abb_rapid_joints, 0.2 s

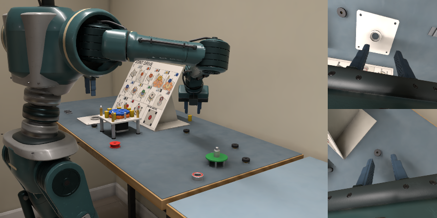R joints 82 47 -101 101 -109 41 18, 540 -134 111, 41 40 -82, 68 -73 -1, 37. L joints 71 78 -80 113 83 -84 26, 386 370 132, 0 0 -100, 17 98 0, 56. Torso joints 483. Base. Camera -480 -1050 455, 67 71 -24, 73 -69 0
T_ROB_R: MoveAbsJ [81.9,47.0,-100.6,100.5,-108.6,40.8,17.8], vmax, fine, tool0;
T_ROB_R: g_MoveTo 37.3;
T_ROB_L: MoveAbsJ [71.0,77.6,-79.7,113.4,82.8,-84.1,25.9], vmax, fine, tool0;
T_ROB_L: g_MoveTo 55.7;
Set_torso [482.7];
Set_base [0.0,0.0,0.0];

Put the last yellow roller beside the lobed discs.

T_ROB_R: MoveAbsJ [77.6,44.0,-100.4,90.2,-104.5,28.3,7.6], vmax, fine, tool0;
T_ROB_R: g_MoveTo 40.3;
T_ROB_L: MoveAbsJ [71.1,77.6,-79.6,113.4,82.9,-84.2,25.8], vmax, fine, tool0;
Set_base [-0.1,0.1,0.0];
